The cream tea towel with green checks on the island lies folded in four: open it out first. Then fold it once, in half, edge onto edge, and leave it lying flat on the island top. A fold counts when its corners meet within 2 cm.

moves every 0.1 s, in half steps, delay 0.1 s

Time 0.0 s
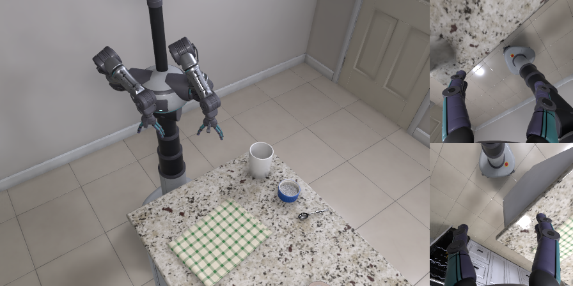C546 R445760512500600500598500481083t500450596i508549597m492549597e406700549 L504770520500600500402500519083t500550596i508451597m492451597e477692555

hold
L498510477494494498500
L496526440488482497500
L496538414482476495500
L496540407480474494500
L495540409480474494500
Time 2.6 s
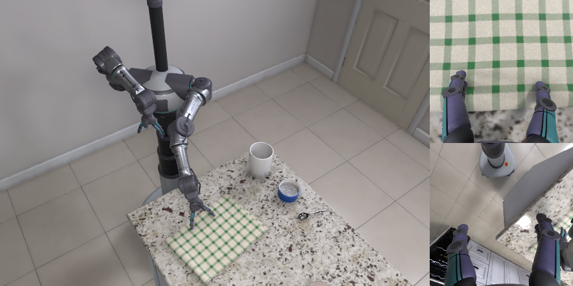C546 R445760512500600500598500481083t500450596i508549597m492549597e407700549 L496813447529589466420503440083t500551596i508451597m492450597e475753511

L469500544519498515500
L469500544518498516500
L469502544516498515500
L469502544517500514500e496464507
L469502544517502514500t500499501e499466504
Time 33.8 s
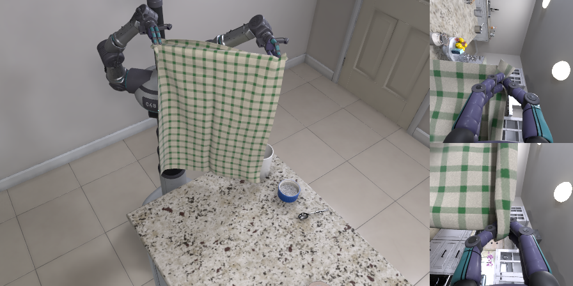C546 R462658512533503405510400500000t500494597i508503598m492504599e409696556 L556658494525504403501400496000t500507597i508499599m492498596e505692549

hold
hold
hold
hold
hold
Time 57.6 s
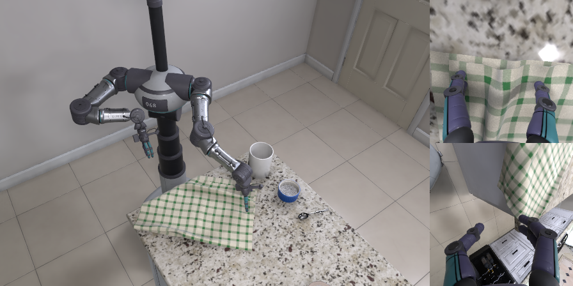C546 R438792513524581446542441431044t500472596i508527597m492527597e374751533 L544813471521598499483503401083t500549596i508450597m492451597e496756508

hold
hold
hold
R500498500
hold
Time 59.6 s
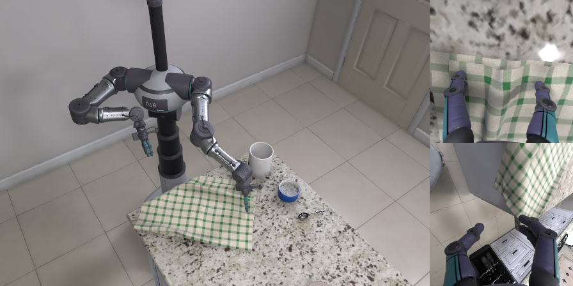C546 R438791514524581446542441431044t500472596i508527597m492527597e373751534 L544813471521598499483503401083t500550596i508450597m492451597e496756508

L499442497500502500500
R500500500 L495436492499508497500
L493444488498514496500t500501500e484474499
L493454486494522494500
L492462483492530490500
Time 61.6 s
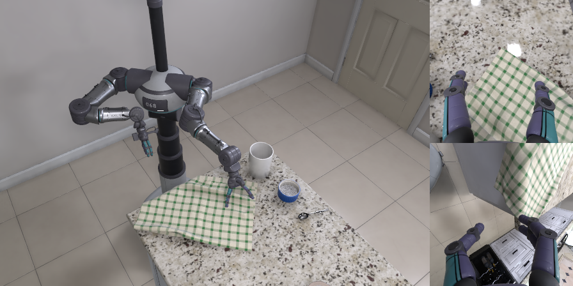C546 R438791514524581446542441431044t500472596i508527597m492527597e373751534 L531776443521583448406501465083t500550596i508450597m492451597e487737509

L483480460491532492500
L488488475494520494500
hold
hold
hold
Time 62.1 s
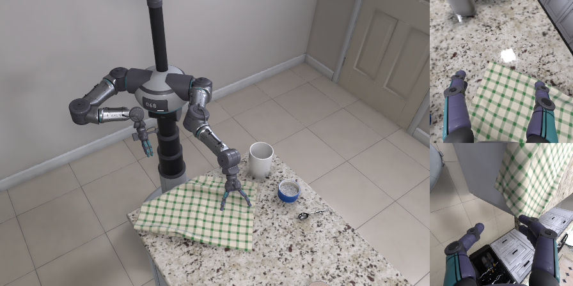C546 R438791514524581446542441431044t500472596i508527597m492527597e373751534 L527773436515579440402505482083t500550596i508450597m492451597e491737509

R500502500 L502502501
R500512500e500510500 L502512501e498518499
R500526500e500524500 L499526502e498532499
R502540501e500540500 L499540502e498544499
R501550503e500548500 L500548500e500548500
R499554502e500552500 L500554500e500548500
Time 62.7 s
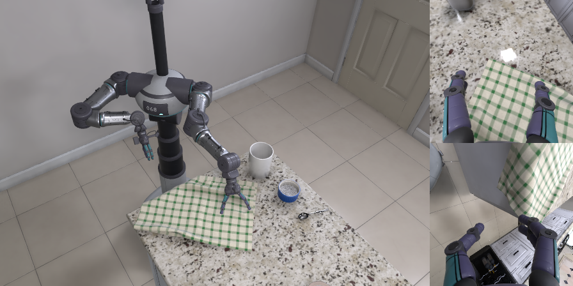C546 R438798514524581446542441431044t500472596i508527597m492527597e373756534 L527780437515579440402505482083t500550596i508450597m492451597e491743509

R500550500e500550500 L500552500e500548500
R500548500e500546500 L500548500e500546500
R500544500e500542500 L502542501e500544500
R500540500e500542500 L501540503e500542500
R500542500e500544500 L499542502e500544500
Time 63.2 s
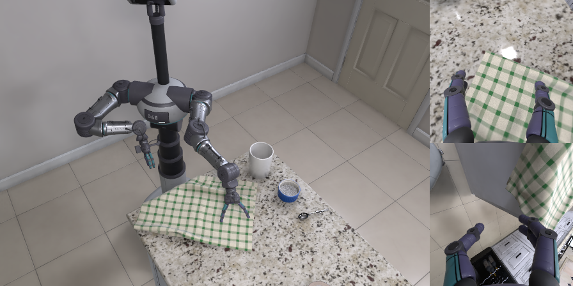C546 R438812514524581446542441431044t500472596i508527597m492527597e373769534 L528794437515579440402505482083t500550596i508450597m492451597e491755509

R500544500e500546500 L500544500e500546500
R500542500e500542500 L500542500e500544500
R499538502e500540500 L500538500e500540500
R499530502e500534500 L499530502e500536500
R500518500e500524500 L499518502e499524502
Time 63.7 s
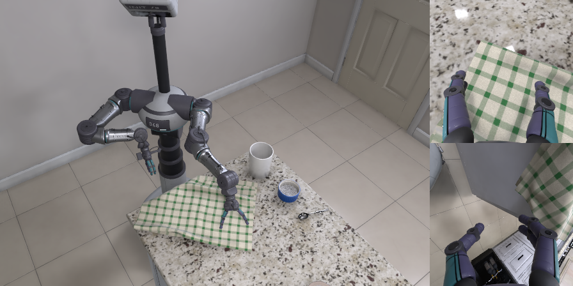C546 R438823514524581446542441431044t500472596i508527597m492527597e373781534 L527805436515579440402505482083t500550596i508450597m492451597e490767509

L500506500
hold
hold
hold
hold
L502520501
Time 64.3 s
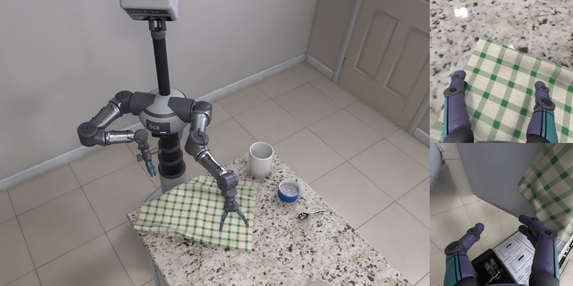C546 R438824513524581446542441431044t500472596i508527597m492527597e373784534 L527806436515579440402505482083t500550596i508450597m492451597e491770509

L502538501
L502538501
L504528501
L519514493491494499500
L533506486483488496500
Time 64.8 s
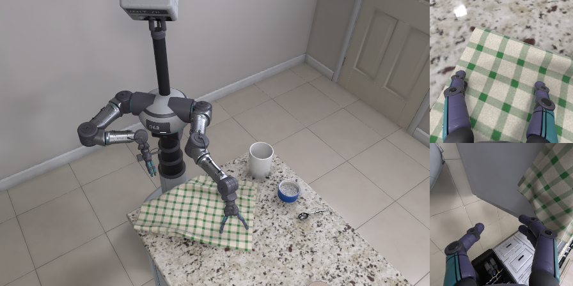C546 R438824513524581446542441431044t500472596i508527597m492527597e373784534 L528813436515579440402505482083t500550596i508450597m492451597e491773508

L541504484483486494500
L544504483483486494500t500498501
L545504486480486494500t500497501
L545504489481488492500
L547506490481488492500t500496501
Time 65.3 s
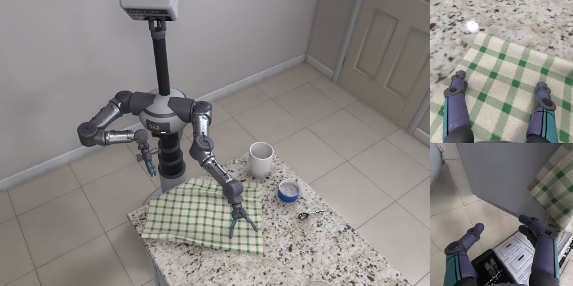C546 R438824514524581446542441431044t500472596i508527597m492527597e373784534 L538813433526567431405506470083t500552595i508450597m492451597e496776508

L548506493481488492500e521526501
L548504496482488491500
L548506496482490491500
L547506497482490491500t500497502
L545506501484490492500m500500501
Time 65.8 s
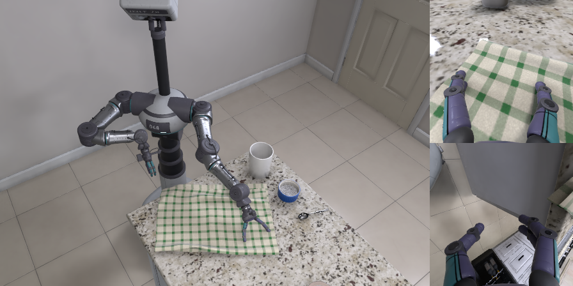C546 R438824514524581446542441431044t500472596i508527597m492527597e373784534 L550814431538552424409507459083t500551595i508450597m492451596e502781508

L531504501489494495500
Lt500496502
hold
hold
Lm500501500
L507506500500498500500
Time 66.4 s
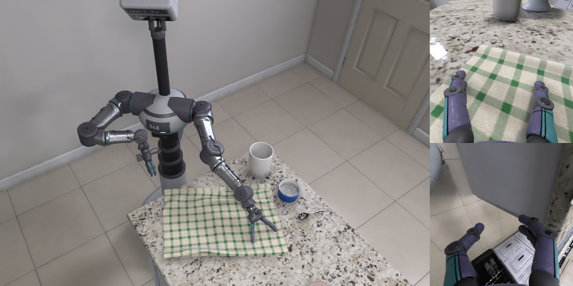C546 R438824514524581446542441431044t500472596i508527597m492527597e373784534 L556813431543544421411507455083t500550597i508450597m492450597e506784509

L513506502502494501500t500498500
L519504500502492501500m500501500
L521504501500490500500
L518500502500492500500
L511488502500496500500
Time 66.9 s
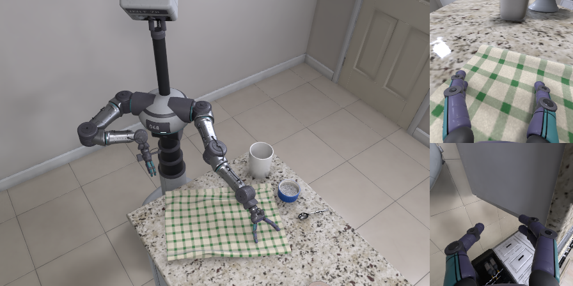C546 R438824514524581446542441431044t500472596i508527597m492527597e373784534 L559814431547544424414507450083t500550596i508450597m492451597e509785509

L501464506
L490436515t500501500
R499500502 L486438517m500499500
L491468511t500502500
L498492503
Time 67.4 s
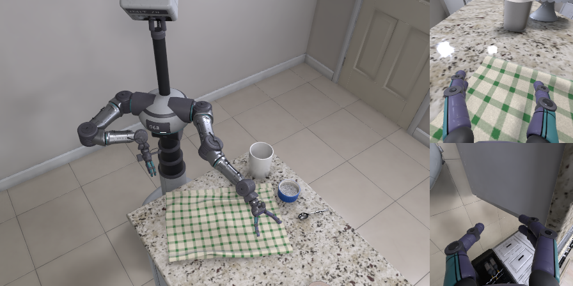C546 R438824514524581446542441431044t500472596i508527597m492527597e373784534 L559803433549544425414507449083t500549596i508450597m492451597e504776508

hold
hold
L498496513503490509500
L497494527510478518500
L495492533512472522500
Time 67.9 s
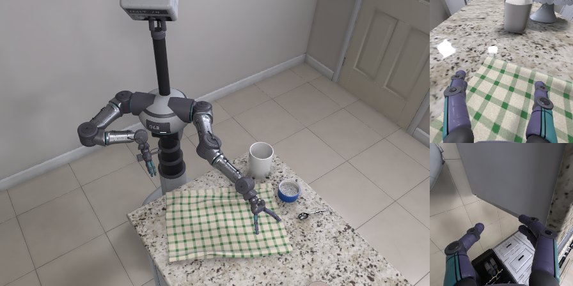C546 R438824514524581446542441431044t500472596i508527597m492527597e373784534 L559802435549546426416505447083t500550596i508450597m492450597e502774508

L495492533511472524500
L496492531511472524500
L496492531511472524500
L496494531511472524500
L496494531509472523500
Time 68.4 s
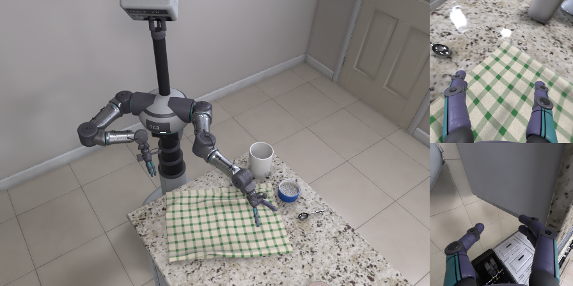C546 R438824514524581446542441431044t500472596i508527597m492527597e373784534 L558800443554564446432495427083t500550596i508450597m492450597e498771508

L495494533509472523500
L495496533511472524500
L496498531511474524500
L496500531511474524500
L495502533511472524500
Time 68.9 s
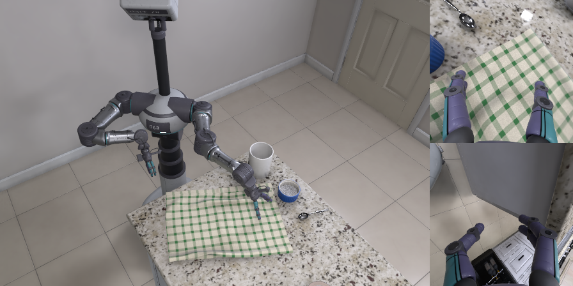C546 R438824514524581446542441431044t500472596i508527597m492527597e373784534 L557800452550580466455490411083t500550596i508450597m492450597e499769509

L495502537511472524500
L496504538511474524500
L496508538511474524500
L496510538511472524500
L495512540511472524500
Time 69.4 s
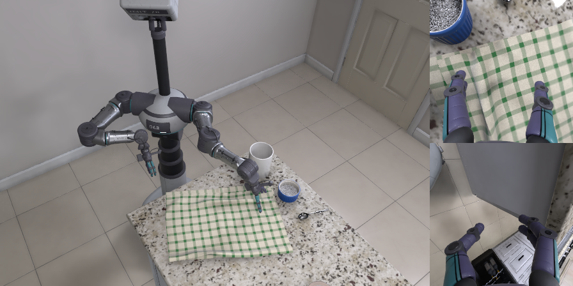C546 R438824514524581446542441431044t500472596i508527597m492527597e373784534 L555801462537592485480492402083t500550596i508450597m492450597e503767510

L496512538511474524500e512504503
L496512538511474524500
L496512538511474524500
L498512537510474521500
L498508525506484513500
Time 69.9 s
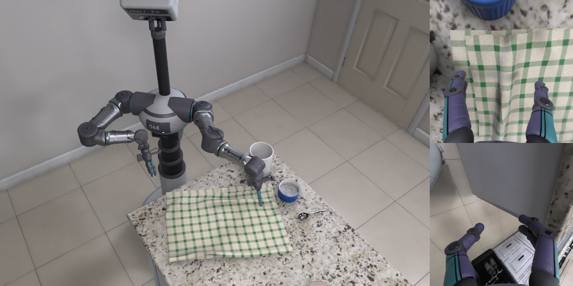C546 R438824514524581446542441431044t500472596i508527597m492527597e373784534 L554804473517599502506501400083t500550596i508450597m492450597e507767511

hold
hold
hold
Li500504500m500503500
Li500507501m500507501
Li500515503m500515503
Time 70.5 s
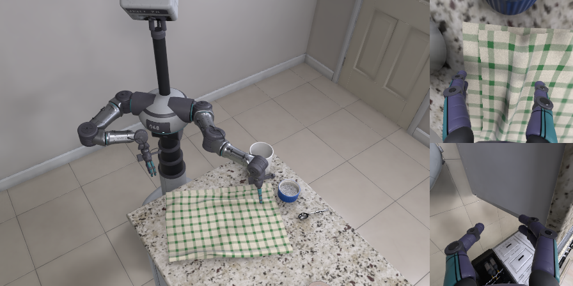C546 R438824514524581446542441431044t500472596i508527597m492527597e373784534 L554806476511599505513504401083t500550596i508453597m492452597e508767511

Li500517502m500516502
Li500515501m500515501
Li500512499m500511499
Li500509498m500509498
Li500507498m500507498
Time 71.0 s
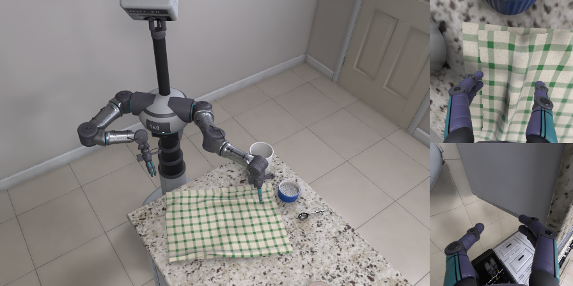C546 R438824514524581446542441431044t500472596i508527597m492527597e373784534 L554806476511599505513504401067t500550596i508473599m492472599e508767511

Lm500505498
hold
hold
L502520494
L502540489
L502538494
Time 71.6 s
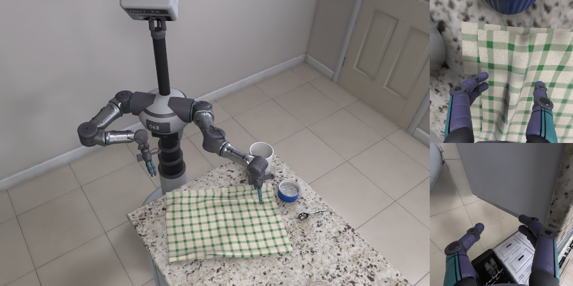C546 R438824514524581446542441431044t500472596i508527597m492527597e373784534 L554807475511599505513504401061t500550596i508478597m492479597e508767511

L499526497
L498516499
L500508500
hold
L500504500
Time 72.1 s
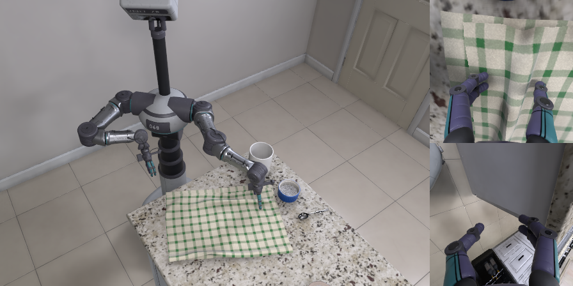C546 R438824514524581446542441431044t500472596i508527597m492527597e373784534 L554813474511599505513504401061t500551596i508478597m492479596e509771510

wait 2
Li500486499m500486500
Li500484501m500484501
Lm500486502
Li500490501m500489501
Li500491500m500490501
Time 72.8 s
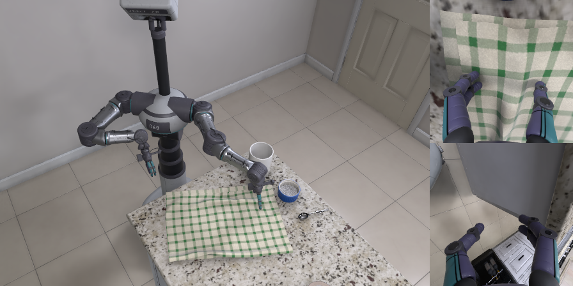C546 R438824514524581446542441431044t500472596i508527597m492527597e373784534 L554813474511599505513503401073t500551596i508465598m492469597e508771510

Li500491499m500489500
Li500491499m500489500
Li500494499m500489499
Lm500489498
Lm500491498
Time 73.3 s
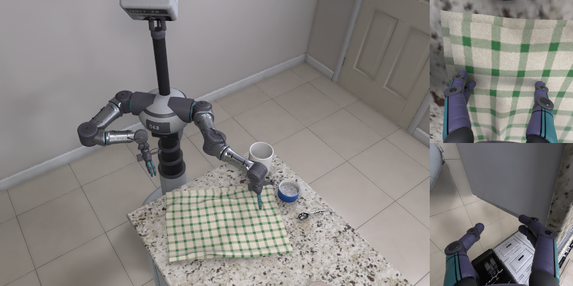C546 R438824514524581446542441431044t500472596i508527597m492527597e373784534 L554813474511599505513504401083t500551596i508451597m492460599e509771510

hold
hold
L500482500
L494460501
L468458501
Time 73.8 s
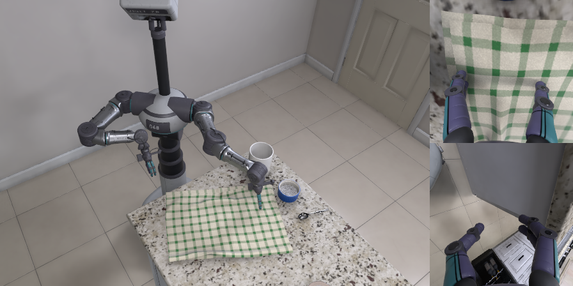C546 R438824514524581446542441431044t500472596i508527597m492527597e373784534 L554812474511599505513503401083t500551596i508451597m492451597e509770510

L437470497e437482495
L417484496e418490494
L408494498e413494498
L406498498
L404498497
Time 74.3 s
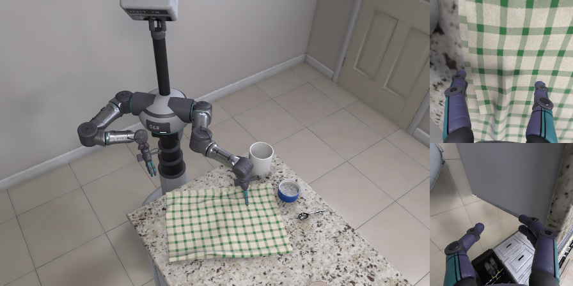C546 R438824514524581446542441431044t500472596i508527597m492527597e373784534 L537806473511599505513504401083t500550596i508451597m492451597e492766510

L404498497
L411500497
L446500498
L481500500
hold
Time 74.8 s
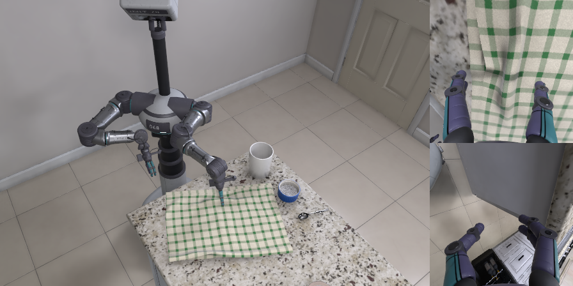C546 R438824514524581446542441431044t500472596i508527597m492527597e373784534 L515805473511599505513504401083t500550596i508451597m492451597e475765513

hold
Li500503500m500504500
Li500506501m500509502
Li500514503m500516503
Li500515502m500517502
Li500514501m500514500
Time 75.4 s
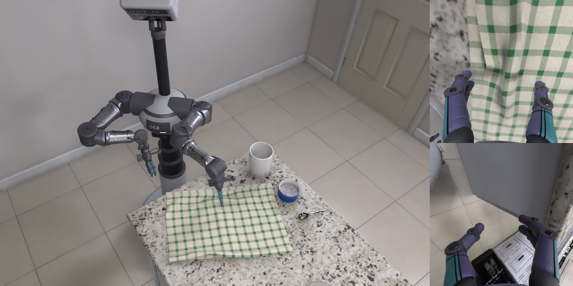C546 R438824514524581446542441431044t500472596i508527597m492527597e373784534 L515805473511599505513504401079t500550596i508460599m492462599e475765513

Li500511499m500511498
Li500510498m500509497
Li500508498
Lm500503499
Li500503499
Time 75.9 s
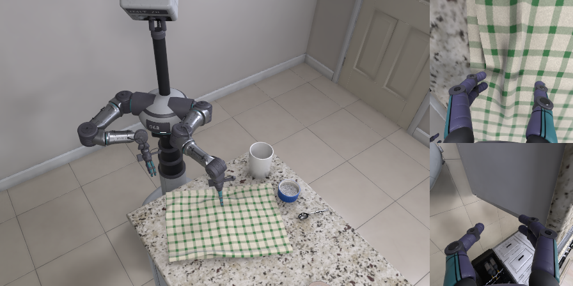C546 R438824514524581446542441431044t500472596i508527597m492527597e373784534 L515805473511599505513504401062t500550596i508476598m492478597e475765513

hold
hold
L499520497
L500540493e500526493
L502538494e500528493
L501526498
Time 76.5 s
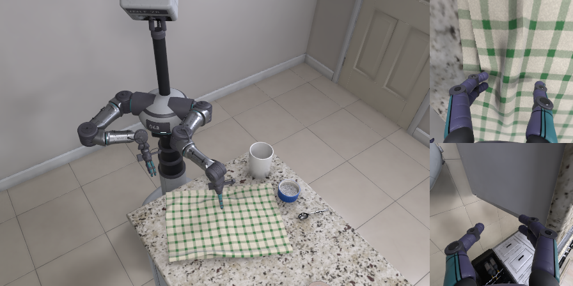C546 R438824514524581446542441431044t500472596i508527597m492527597e373784534 L515811472511599506513504401061t500550596i508478597m492478597e475767513

L499516502
L499508502
L500504500
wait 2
Li500486500m500487500
Li500481500m500481500
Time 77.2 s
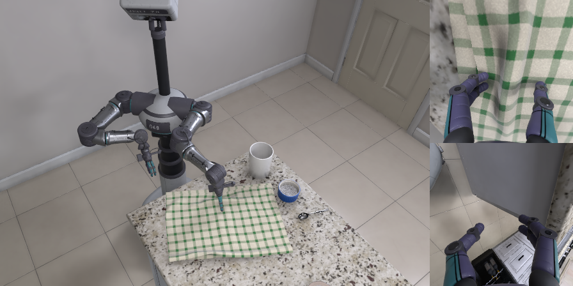C546 R438824514524581446542441431044t500472596i508527597m492527597e373784534 L515813472511599505513503401062t500551596i508478597m492478597e474770512

L500504500i500482500
Li500487499m500486500
Lm500489500
hold
Li500498500
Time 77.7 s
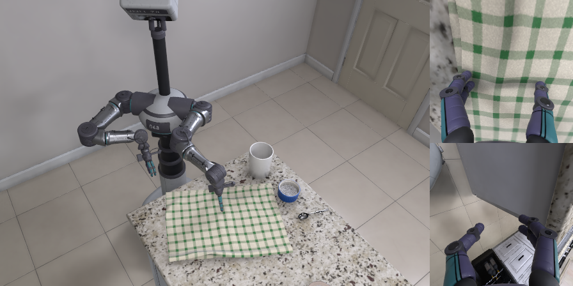C546 R438824514524581446542441431044t500472596i508527597m492527597e373784534 L515813472511599505513503401082t500551596i508457597m492459597e474770512

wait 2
L501504496502498501500
L500504488
L503504485502498501500
L502502487502498501500
L501494491
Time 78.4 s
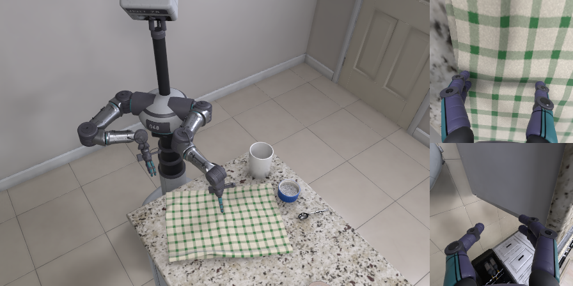C546 R438824514524581446542441431044t500472596i508527597m492527597e373784534 L515813470511599505514503401083t500551596i508455597m492456597e476770511

L501482496
L500454500
L501434503
L502452501
hold
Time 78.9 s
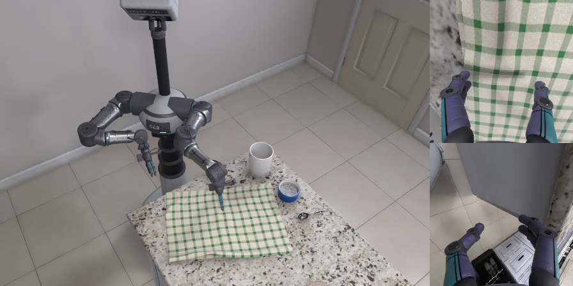C546 R438824514524581446542441431044t500472596i508527597m492527597e373784534 L515805469510599506515504401083t500550596i508455597m492455597e479766512

L500498500
hold
L498500499499502497500i500496500m500495500
L498498489495512492500
L498496477492524490500
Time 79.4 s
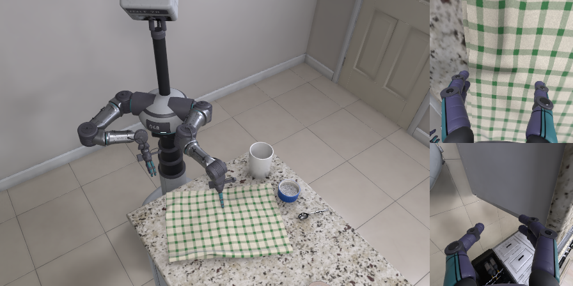C546 R438824514524581446542441431044t500472596i508527597m492527597e373784534 L515803468512599505513503401083t500550596i508453597m492452597e479765512

L499494473492532487500i500499500
L499496473490532486500
L499496473490532486500
L499496473490532486500
L499496473490532486500e493506500
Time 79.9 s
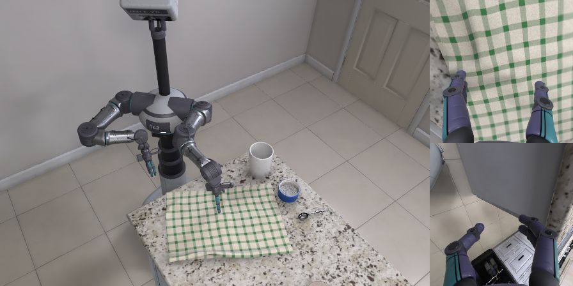C546 R438824514524581446542441431044t500472596i508527597m492527597e373784534 L515802461523597492485495401083t500550596i508451597m492450597e478765512

L499496473490532486500e491512499
L499496473490532486500e493508500
L499498473490532486500
L499498473492532487500
L499500473492532487500
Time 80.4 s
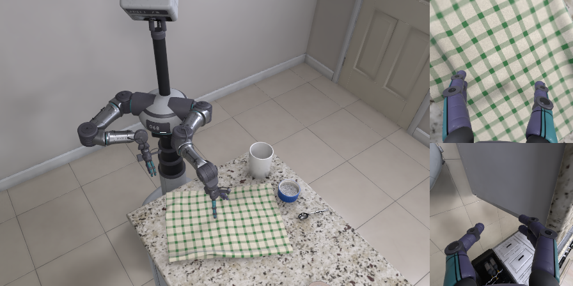C546 R438824514524581446542441431044t500472596i508527597m492527597e373784534 L515801453530592475455490411083t500550596i508451597m492450597e476767512

L499502473490532486500
L499502473489532488500
L499502473489532488500
L500504474490532486500
L499506473490532486500
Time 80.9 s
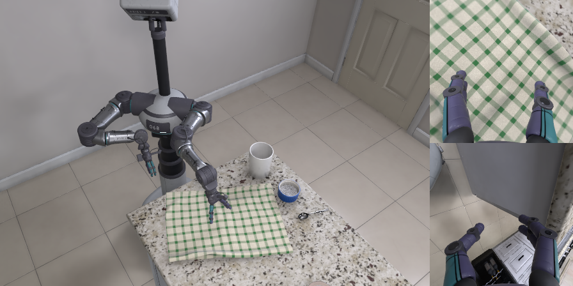C546 R438824514524581446542441431044t500472596i508527597m492527597e373784534 L514801445531585457430490429083t500550596i508451597m492450597e475767512

L499508473490532486500
L500508474490532486500
L500508474492530487500e508510495
L499508473492530487500e510510495
L500510471490532486500e513508494
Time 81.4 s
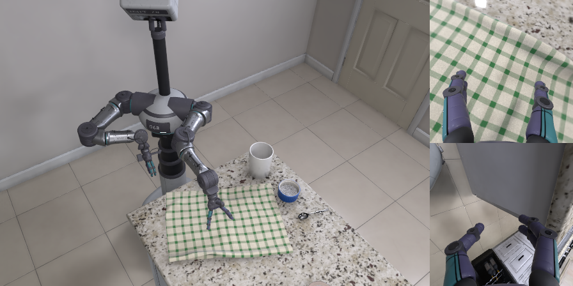C546 R438824514524581446542441431044t500472596i508527597m492527597e373784534 L514803437526577442412495453083t500550596i508451597m492450597e476769512

L501510472490532486500e515510495
L500508474490532486500
L499508473489532488500
L500508474490530489500
L501506484495520492500
